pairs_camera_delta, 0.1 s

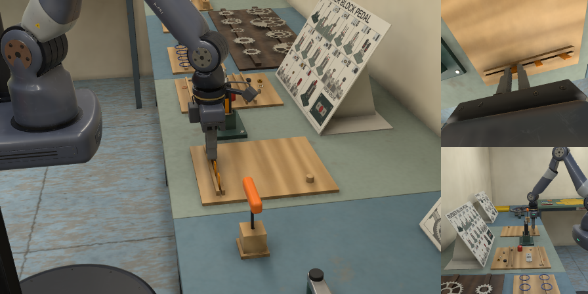R -20 8 1177, 2 88 47, 15 47 -87, 15. Base. Camera 1456, -2 -88 -47

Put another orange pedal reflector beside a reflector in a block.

position x=+1 y=+0 z=+1 rotation rx=-0.1 ry=-0.1 rz=+0.1 grip=-2 | base forward=+0 left=+0 turn_left=+0.0
